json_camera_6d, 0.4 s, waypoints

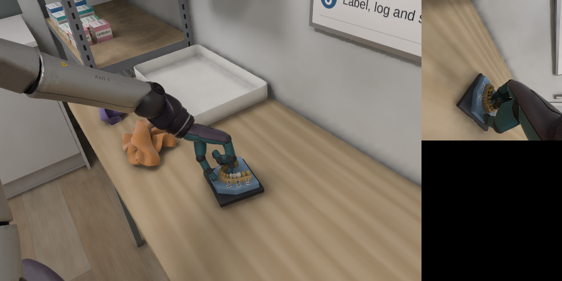R 24 75 816, 26 95 20, 93 -30 21, 12, tips 15 27 124, 15 66 125, 6 44 74, -10 40 66, -21 39 60. Camera 604, -12 -79 -60
{"arm": {"position": [0.024, 0.075, 0.816], "rotation": [-0.255, -0.134, 0.958, 0.933, -0.296, 0.207], "gripper": 0.012, "thumb": [0.015, 0.027, 0.124], "index": [0.015, 0.066, 0.125], "middle": [0.006, 0.044, 0.074], "ring": [-0.010, 0.040, 0.066], "little": [-0.021, 0.039, 0.060]}}

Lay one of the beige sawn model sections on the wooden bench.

{"arm": {"position": [0.024, 0.075, 0.817], "rotation": [-0.252, -0.141, 0.957, 0.934, -0.296, 0.202], "gripper": 0.005, "thumb": [0.015, 0.032, 0.124], "index": [0.015, 0.062, 0.125], "middle": [0.006, 0.043, 0.074], "ring": [-0.010, 0.040, 0.066], "little": [-0.021, 0.039, 0.059]}}
